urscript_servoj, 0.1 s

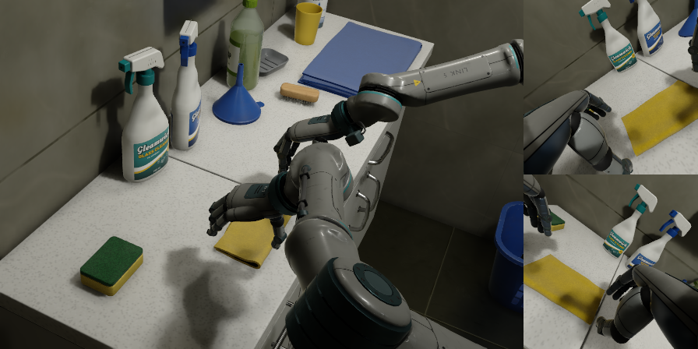R joints 130 35 44 97 88 39 -145, 623 -96 953, 0 11 -99, 97 26 3, 40, tips 15 20 122, 21 75 123, 4 75 123, -12 75 120, -27 78 107. L joints 127 36 55 108 54 72 -107, 585 94 955, 5 -10 -99, -96 -28 -2, 85, tips 15 2 122, 21 -97 121, 4 -98 123, -13 -99 119, -28 -96 101. Torso joints 747. Camera 142 731 1689, 44 -65 -62, -77 -62 10
servoj([2.2696, 0.6178, 0.7719, 1.6991, 1.5331, 0.6876, -2.5283]) # right
rq_move(145) # right
set_thumb([0.015, 0.020, 0.122]) # right
set_index([0.021, 0.075, 0.123]) # right
set_middle([0.004, 0.075, 0.123]) # right
set_ring([-0.012, 0.075, 0.120]) # right
set_little([-0.027, 0.078, 0.107]) # right
servoj([2.2089, 0.6365, 0.9627, 1.8851, 0.9452, 1.2645, -1.8652]) # left
rq_move(23) # left
set_thumb([0.015, 0.002, 0.122]) # left
set_index([0.021, -0.097, 0.121]) # left
set_middle([0.004, -0.098, 0.123]) # left
set_ring([-0.013, -0.099, 0.119]) # left
set_little([-0.028, -0.096, 0.101]) # left
set_torso([0.747])

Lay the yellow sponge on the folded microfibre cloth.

servoj([2.3142, 0.6719, 0.7664, 1.6713, 1.5804, 0.7688, -2.6190]) # right
set_ring([-0.012, 0.076, 0.120]) # right
set_little([-0.027, 0.077, 0.107]) # right
servoj([2.2036, 0.6669, 0.9442, 1.7719, 1.0135, 1.2230, -2.0241]) # left
set_thumb([0.015, 0.003, 0.121]) # left
set_index([0.022, -0.097, 0.121]) # left
